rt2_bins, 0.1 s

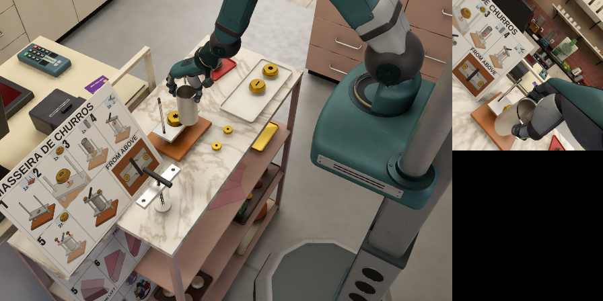R 543 71 206, -1 0 -100, 99 11 -1, 50, tips 15 14 124, 21 79 125, 4 79 125. Base. Camera -27 812 1135, 32 -53 -78, -86 -51 0

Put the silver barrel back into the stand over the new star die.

0 136 127 127 128 128 128 161 128 128 128 128 128 128 128 128 128 128 128 128
